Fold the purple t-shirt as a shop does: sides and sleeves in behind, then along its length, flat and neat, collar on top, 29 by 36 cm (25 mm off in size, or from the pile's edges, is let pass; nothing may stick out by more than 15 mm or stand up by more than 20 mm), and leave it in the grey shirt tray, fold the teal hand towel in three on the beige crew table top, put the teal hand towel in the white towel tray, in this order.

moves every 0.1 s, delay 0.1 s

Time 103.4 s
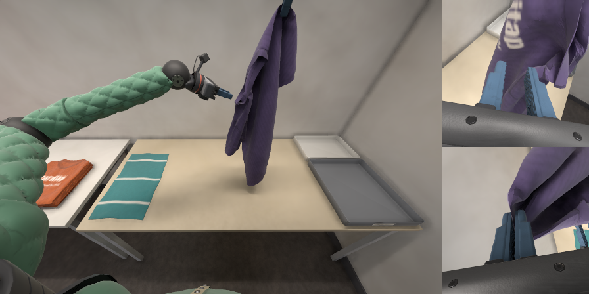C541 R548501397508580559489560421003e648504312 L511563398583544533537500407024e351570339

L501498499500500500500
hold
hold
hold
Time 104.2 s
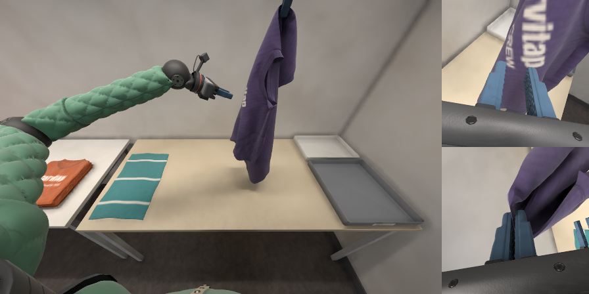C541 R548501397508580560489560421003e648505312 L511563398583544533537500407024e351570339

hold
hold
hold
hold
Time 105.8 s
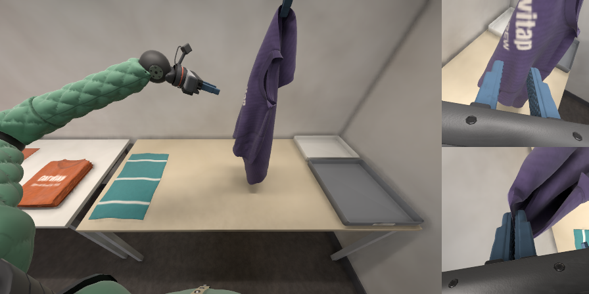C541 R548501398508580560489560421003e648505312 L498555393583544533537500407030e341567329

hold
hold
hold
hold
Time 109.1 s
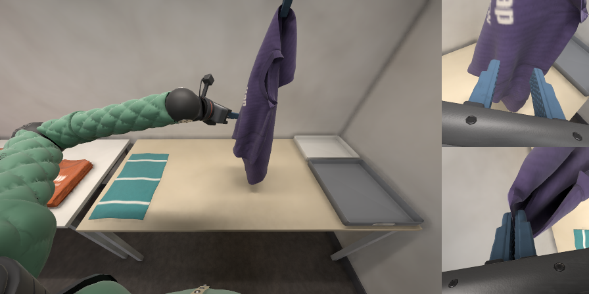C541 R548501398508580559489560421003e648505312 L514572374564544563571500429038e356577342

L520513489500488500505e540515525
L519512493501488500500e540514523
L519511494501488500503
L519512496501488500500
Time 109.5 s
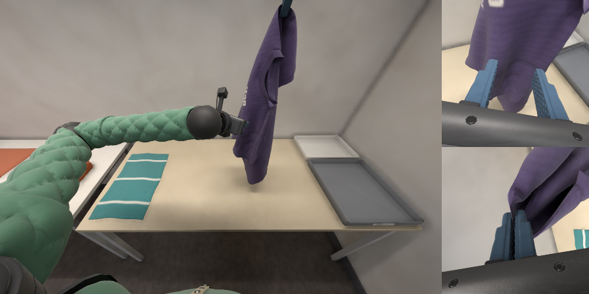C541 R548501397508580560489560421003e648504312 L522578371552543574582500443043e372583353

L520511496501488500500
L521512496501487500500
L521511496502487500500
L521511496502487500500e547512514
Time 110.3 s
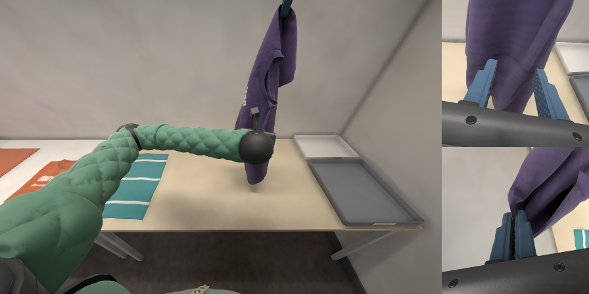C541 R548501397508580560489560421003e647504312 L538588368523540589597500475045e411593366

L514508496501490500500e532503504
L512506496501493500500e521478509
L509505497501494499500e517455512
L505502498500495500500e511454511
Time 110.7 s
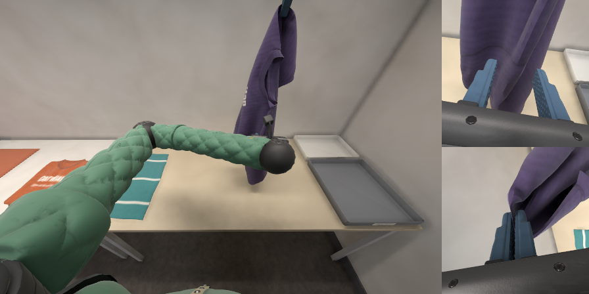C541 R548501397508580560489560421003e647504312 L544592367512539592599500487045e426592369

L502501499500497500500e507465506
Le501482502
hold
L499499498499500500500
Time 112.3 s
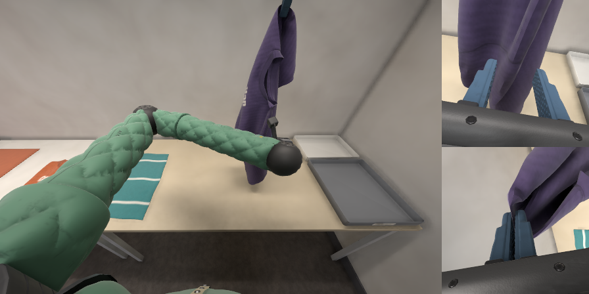C541 R548501397508580560489560421003e647504312 L546593367508539592600500491045e430577372

L500502508
L500503510e493500499
L501504512e493501499
L501504513e493501499
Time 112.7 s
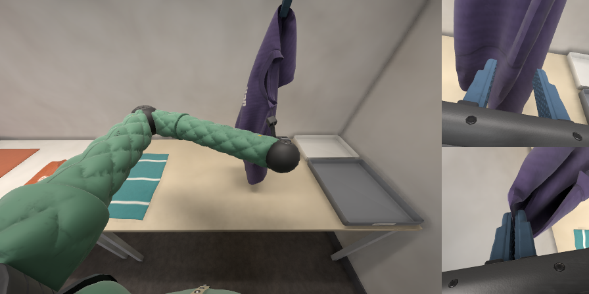C541 R548501397508580560489560421003e647504312 L546594371508539592600500491045e429577372

L501504514e492502499
L501503513
L501503512
L501504511
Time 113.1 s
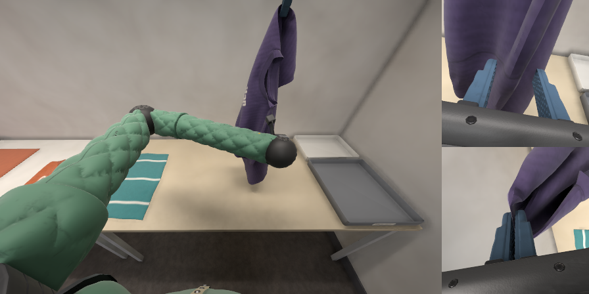C541 R548501397508580560489560421003e647504312 L547596377508539592600500491045e427577372

L500503509
L500502507
hold
hold
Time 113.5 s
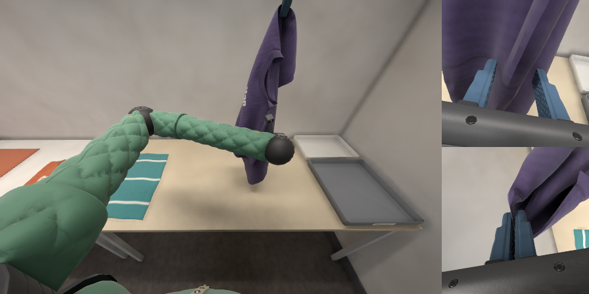C541 R548501397508580560489560421003e647504312 L548598381508539592600500491045e426578372

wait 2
L498498499
L497498499
hold
L497499499
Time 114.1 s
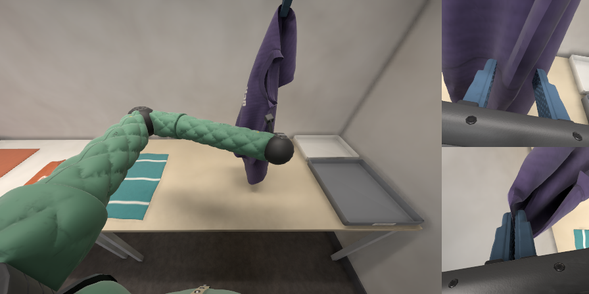C541 R548501397508580560489560421003e647504312 L548598381508539592600500491045e425578372

L498499499
hold
L499498499500500500460
L499498499500500500460
L499498499500500500460
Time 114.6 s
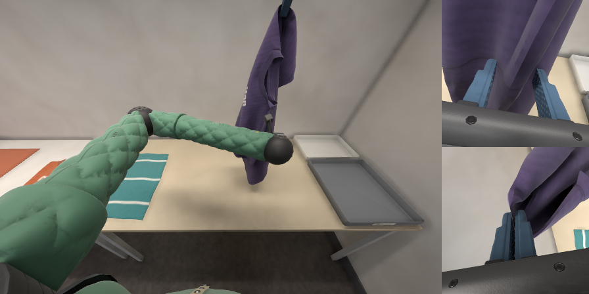C541 R548501397508580560489560421003e647504312 L548598381508539592600500491045e425578372

L499499498500500500463
hold
hold
L498498499
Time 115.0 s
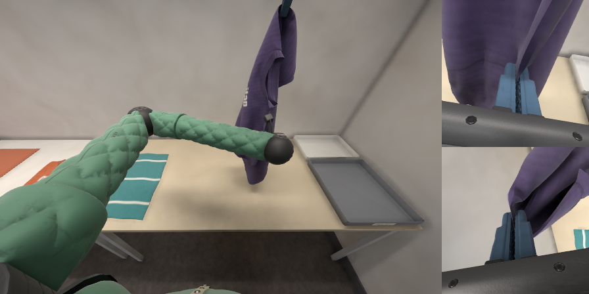C541 R548501397508580560489560421003e647504312 L548598381508539592600500491003e425578372

hold
hold
hold
hold
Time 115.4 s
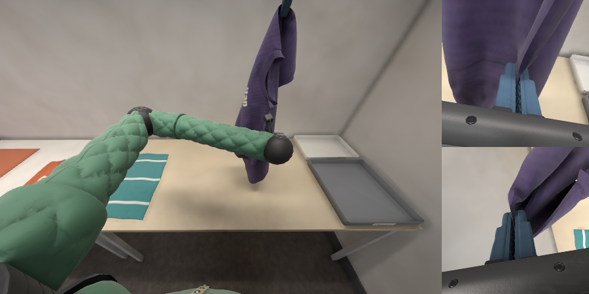C541 R548501397508580560489560421003e647504312 L547598381508539592600500491003e425578372

R499498498 L497497499
R500498498 L494496499500501502500e492495500
R501498498500499500500 L490494500500503504500e485490500
R503498498 L486492501499504505500e480488499
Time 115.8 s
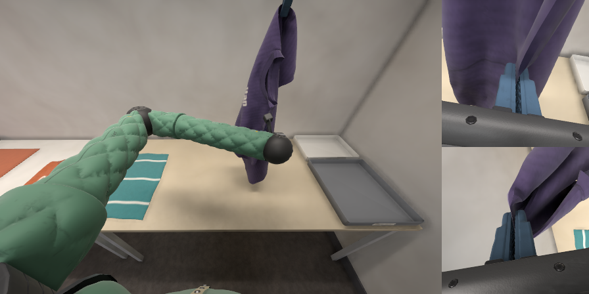C541 R548501397508580560489560421003e647504312 L547598382508539592600501490003e424577372

R504498498500498500500 L481489502499505506500
R505498498500498500500 L478487502499506508500
R507499497500498500500 L475486502499507510500
R508499497500497500500 L473484502498508511500e464478493
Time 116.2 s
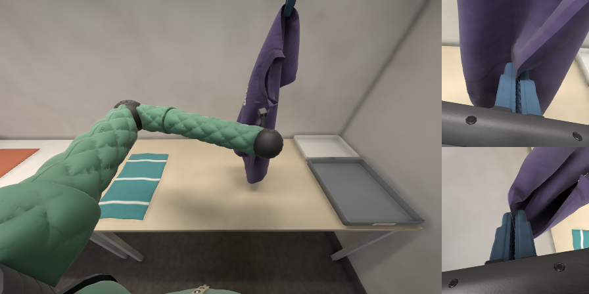C541 R551501397506580560491560420003e649506310 L540594383511541591598510483003e415570371

R509498497500497500500 L471482503498509511500e460475490
R510498497500497500500 L469480504498510512500e455472488
R509499497500497500500e502510501 L467481503498510513500e455474485
R509501497500497500500e506513498 L466481503498510514500e456476482
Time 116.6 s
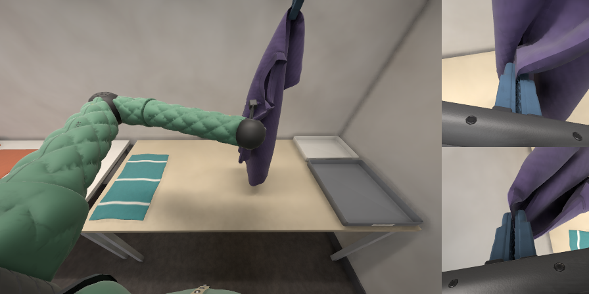C541 R555502396504580560494560420003e653508308 L529589385515545588592525471003e399561368

R510497498500497500500e507506497 L466476504498510514500e456474481
R511500497 L467478503497511514500e458477479
R510499497500498500500 L469478503498511513500e461479478
R510499497501498500500 L470478503498510513500e464479478
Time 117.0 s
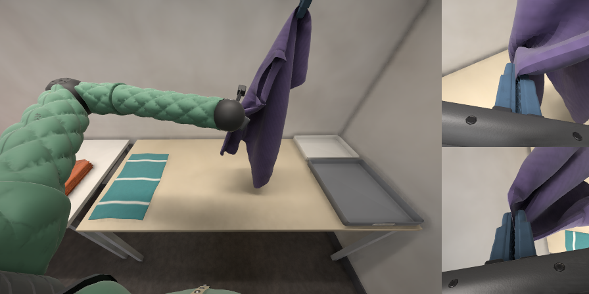C541 R560502396502580560497560420003e657510305 L515580386519551584580542457003e381548360

R510499497501498500500 L472478503498509512500e469481479
R510500497500498500500 L475478503498509512500e472483480
R510499498 L478478503498509511500e476483481
R508500498 L481479501498508510500e481487484
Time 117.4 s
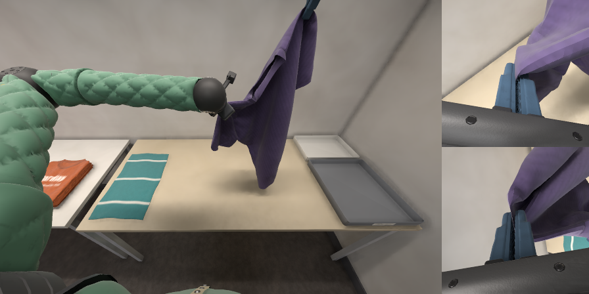C541 R564502396500580560500560420003e661512302 L504571388521557580565553445003e368539351

R507500498 L483477501498506510500e487487488
R507501497 L484477501497505510500e490486490
R507502497 L485475501497505510500e494485491
R507503497 L485473501496505510500e494485491
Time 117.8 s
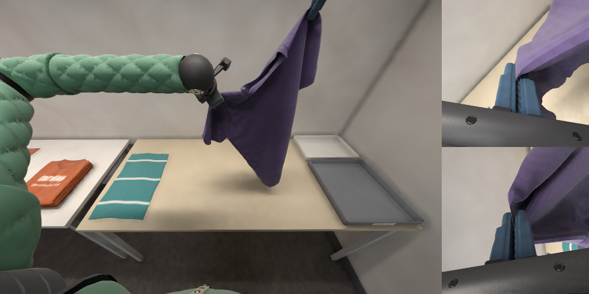C541 R568503395500580560500560420003e663514300 L497562390520562576551560438003e361532345

R507504497 L486470500496505510500e496484492
R508505496 L486468500496505510500e498483493
R508507496 L486467500497505511500e499483494
R507507497 L485466501497505511500e500484494
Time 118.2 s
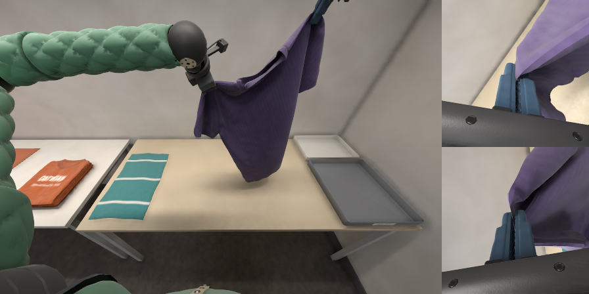C541 R571505395500580560500560420003e665516298 L491551390516569571537563431003e358524340

R507508497 L486466501496505511500e501484495
R507508497 L486466501496505510500
R506508497 L488467500497505509500
R506508497 L488468500497504509500
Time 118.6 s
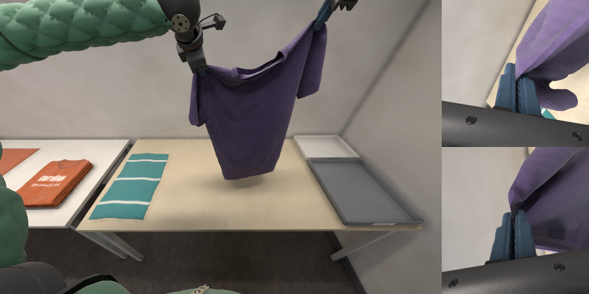C541 R574509394500580560500560420003e668518296 L485538391510574566522563426003e357516337

R505507496 L489469500497504509500
R505506497 L490471500498504508500
R504506497 L491474500498503507500e506488499
R503505497 L492477500498503506500e506488499
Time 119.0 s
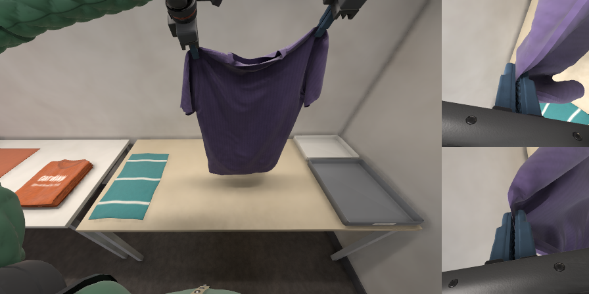C541 R577513394500580560500560420003e670521294 L481525392505578563509562422003e357511335

R503504497 L494480499499503505500
R502503498 L494482499499502505500
R501502498 L495488499
R501501498 L497492499499501502500
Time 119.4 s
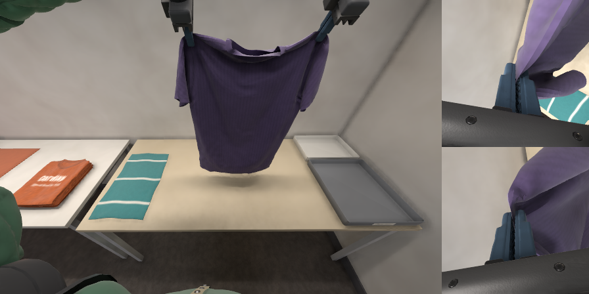C541 R578516393500580560500560420003e672523293 L478518393501579561502561421003e358506333

L498496499
L499497499
hold
L499498498
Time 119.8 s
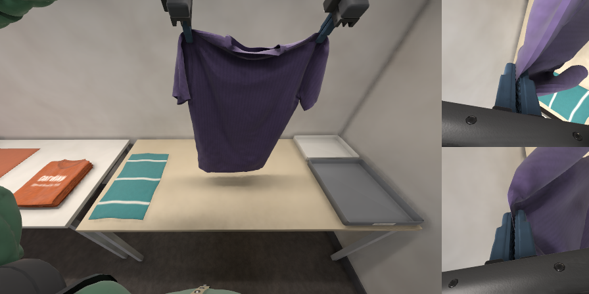C541 R579516393500580560500560420003e672523292 L478516393500580560500560420003e359505333

hold
hold
R498498499
R497498499
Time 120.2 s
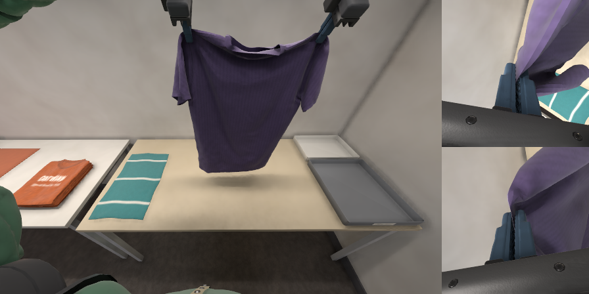C541 R579516393500580560500560420003e672523292 L478516393500580560500560420003e359505333

hold
R499498498
hold
hold
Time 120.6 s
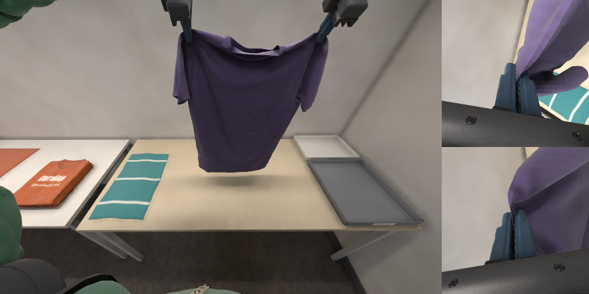C541 R578516393500580560500560420003e672523293 L478516393500580560500560420003e359505333

hold
hold
hold
hold
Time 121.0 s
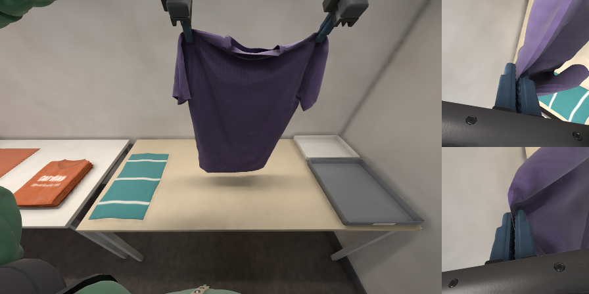C541 R578516393500580560500560420003e672523293 L478516393500580560500560420003e359505333

hold
hold
hold
hold
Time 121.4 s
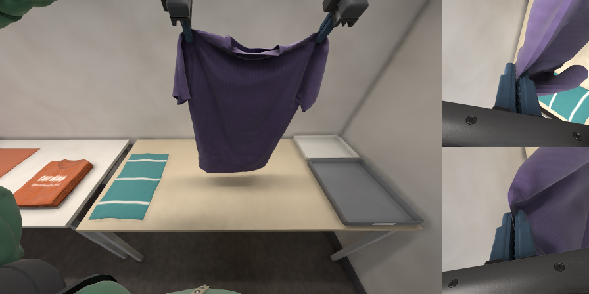C541 R578516393500580560500560420003e672523293 L478516393500580560500560420003e359505333

hold
hold
hold
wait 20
B496494504
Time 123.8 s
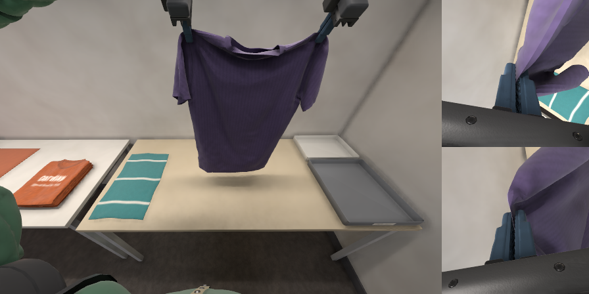C541 R578516393500580560500560420003e672523293 L478516393500580560500560420003e359505333

B487483511
B478471520
R505496492501499500500 B472461526
B467454530
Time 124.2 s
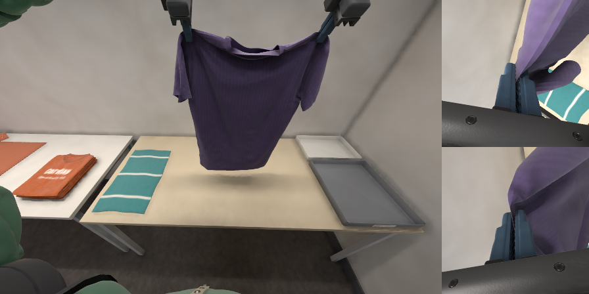C541 R579516392500580560500560420003e673523289 L478516391500580560500560420003e360505333

B466452531
B468456529
B474463524
B482475517
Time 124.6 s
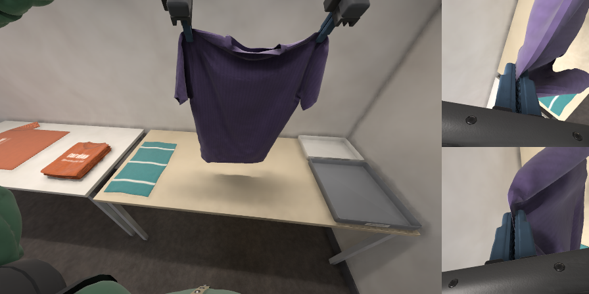C541 R578516394499580561500561420003e670523295 L478515393500580560500560420003e357505338

hold
hold
hold
hold
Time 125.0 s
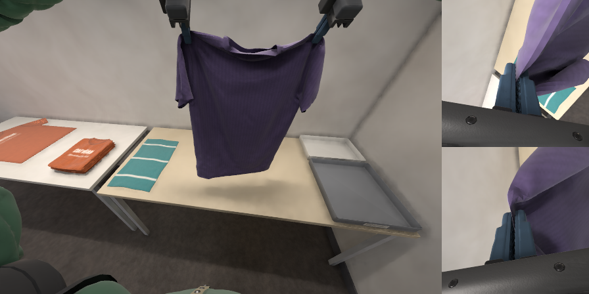C541 R577517395500580560501560420003e670523295 L476517395500580560500560420003e357506333

hold
hold
hold
hold
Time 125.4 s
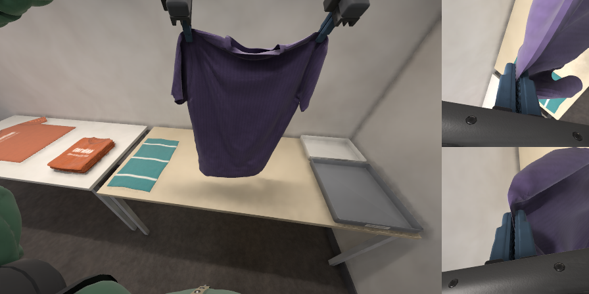C541 R578516393500580560501560420003e672523292 L478515392500580560500560420003e359505333

hold
hold
hold
hold
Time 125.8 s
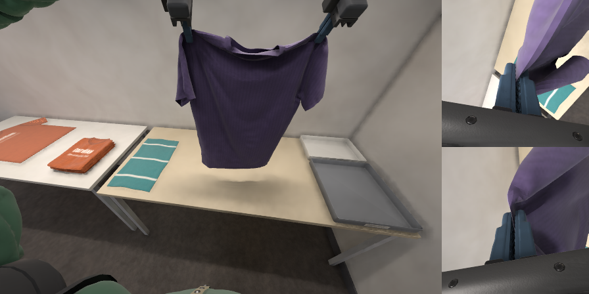C541 R578516394499580560501560420003e671523293 L478516393500580560500560420003e359505333

R499498491499500500500 L499499492499500500500
R500500486498501500500 L499500488498501500500
R499502483497501500500 L498502487497501500500
R498503483497501500500 L497503487497501500500
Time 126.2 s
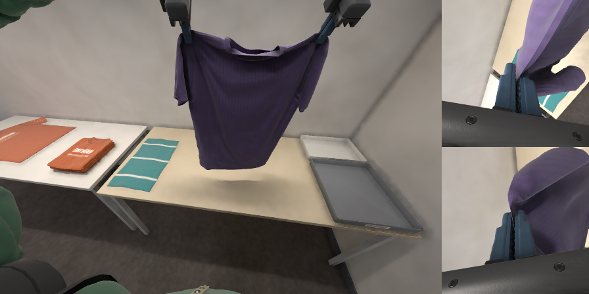C541 R578517390500581559500559419003e672523292 L477516390500581558499558419003e358505333

R496504482496501500500 L496504486496501501500
R496505480495501500500 L495505484495501501500
R496505477495501501500 L494505482495501500500
R496505474495501501500 L494505480495502500500
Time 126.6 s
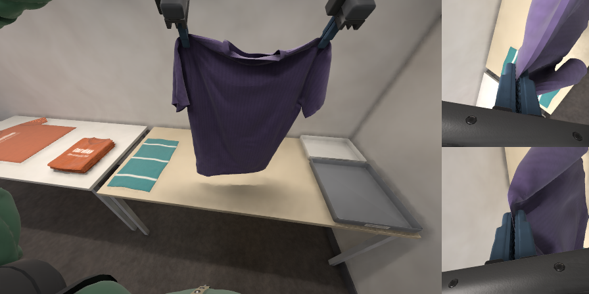C541 R577519383501584554498554416003e673523291 L476519385500584554498554416003e357506332

R496505473494502500500 L494504479494502500500
R496505472494502500500e500498498 L494505477494502501500e496503498
R496506471494502500500 L494506477494502501500e496503498
R496506470493502501500 L494506477494502500500e496504498
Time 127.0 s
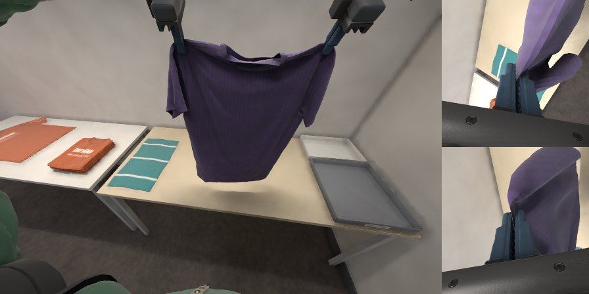C541 R575522373501588547496547412003e674523288 L473521377501588547495547412003e354508330

R496506470493502501500 L494506477493501500500e496505499
R495507470493501500500 L494507477493501500500
R495507470493501500500 L494507477493502501500
R496506470493502500500 L494507476493502501500
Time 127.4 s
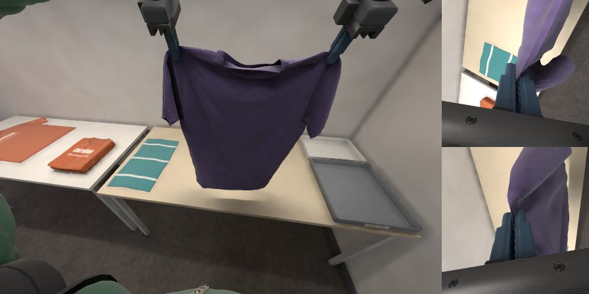C541 R574525361502592539494539408003e676522286 L471525368502592539493539408003e351509328

R496506469494502500500 L494506476493502500500
R496505470494502500500 L494505477494502500500
R496505470494502501500 L494506477494502500500
R496505472493502501500e501500497 L494506478494502501500e496503498
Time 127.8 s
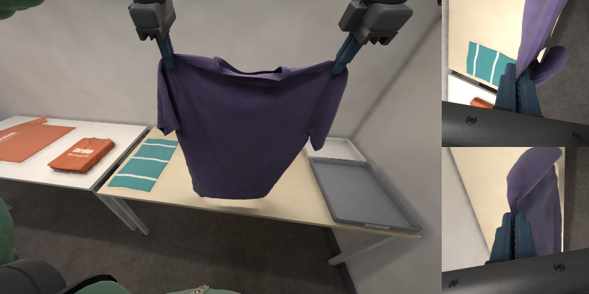C541 R572528349502595531491531405003e677522284 L469528359502595531490531405003e348511326

R496506473494501501500 L494505479494501501500
R496505474494501500500 L495504479494501501500
R497505475495502500500 L495504480495501500500
R497504477495502500500 L495504482495502500500
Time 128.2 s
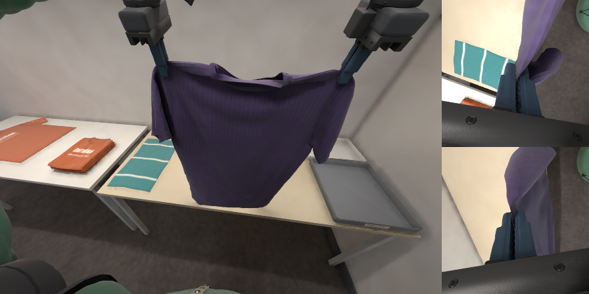C541 R571531339502597523489523403003e678522281 L467531351502597523488523403003e346511324

R497503480495501501500 L495504484495502500500
R497503481496501500500 L496503485496501500500
R498503483496501500500 L497503487497501500500
R498502486 L498502489497501500500
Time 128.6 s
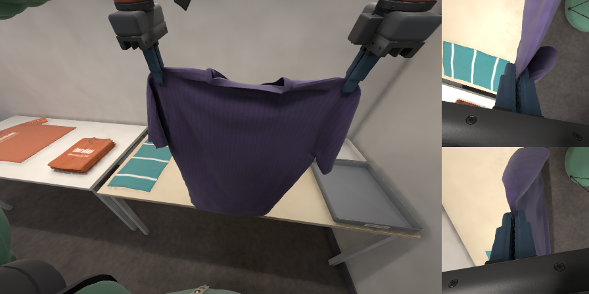C541 R570533331502598517487517402003e679522280 L465533345502598517486517402003e344513323

R499500492
R500499496499500500500 L499499497
hold
hold
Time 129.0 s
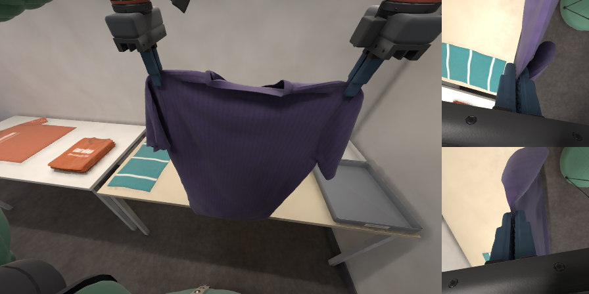C541 R569534329502599515486515402003e679522280 L464533344502599515485515402003e343514322

L500498498
hold
L501498497
R500499497
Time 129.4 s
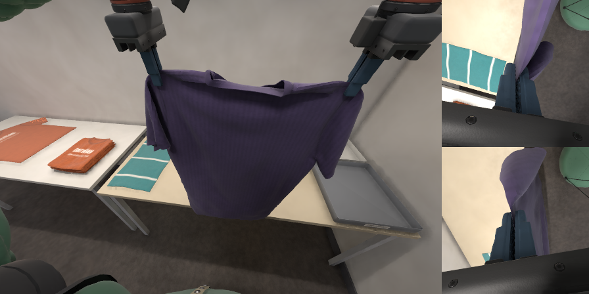C541 R569534329502599515486515402003e679522280 L465533343502599515485515402003e343514322

L501498498
hold
R500498499
hold
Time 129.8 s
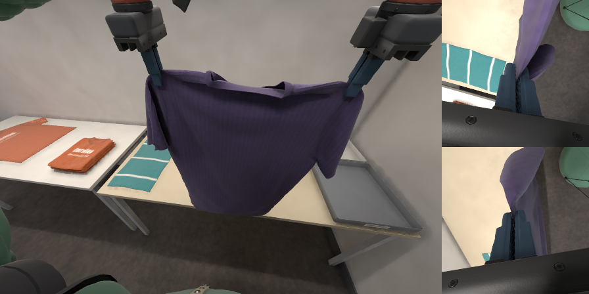C541 R570534328502599515486515402003e679522280 L465533343502599515485515402003e344514323

hold
hold
hold
hold
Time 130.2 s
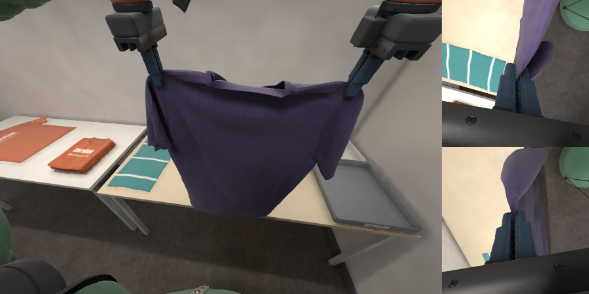C541 R570534329502599515486515402003e679522279 L465533343502599515485515402003e344514323

hold
hold
hold
hold
